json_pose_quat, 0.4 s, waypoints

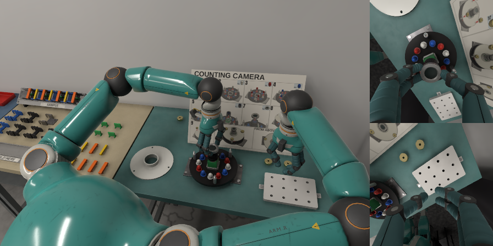R 513 -301 136, 0 0 -100, -18 -98 0, 13, tips 0 -15 146, 12 15 146, -12 15 147. L 483 -71 128, 1 0 -100, 99 -14 1, 33, tips 0 26 145, 12 -24 146, -12 -24 146. Base. Camera -59 -406 789, 59 48 -65, 57 -82 -9
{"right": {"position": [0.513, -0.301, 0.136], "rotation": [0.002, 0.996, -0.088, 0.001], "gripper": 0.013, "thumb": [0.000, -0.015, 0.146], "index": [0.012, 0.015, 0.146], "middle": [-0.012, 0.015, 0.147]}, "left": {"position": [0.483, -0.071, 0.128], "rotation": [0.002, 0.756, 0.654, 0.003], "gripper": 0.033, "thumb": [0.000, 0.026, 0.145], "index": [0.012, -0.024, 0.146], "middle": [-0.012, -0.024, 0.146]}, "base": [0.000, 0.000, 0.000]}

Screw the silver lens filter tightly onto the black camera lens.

{"right": {"position": [0.513, -0.300, 0.136], "rotation": [0.002, 0.996, -0.086, 0.000], "gripper": 0.014, "thumb": [0.000, -0.016, 0.146]}, "left": {"position": [0.483, -0.070, 0.127], "rotation": [0.002, 0.967, 0.255, 0.002], "gripper": 0.019, "thumb": [0.000, 0.012, 0.140], "index": [0.012, -0.013, 0.143], "middle": [-0.012, -0.013, 0.143]}, "base": [0.000, 0.001, -0.001]}
